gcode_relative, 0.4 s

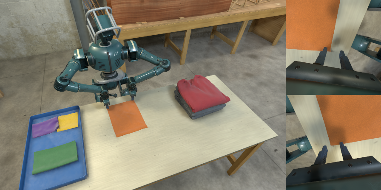R 281 -97 835, -15 0 -99, 99 0 -15, 41. L 256 134 835, -15 1 -99, -99 0 15, 40. Base. Camera 1325 -137 1938, -67 24 -70, 33 94 0

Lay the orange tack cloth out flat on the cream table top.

T1 G91 G1 X-3.0 Y2.8 Z20.7 A-0.1 B-5.0 C-0.1 S43.5
T2 G91 G1 X6.7 Y0.0 Z20.2 A-0.5 B-5.4 C0.0 S44.3
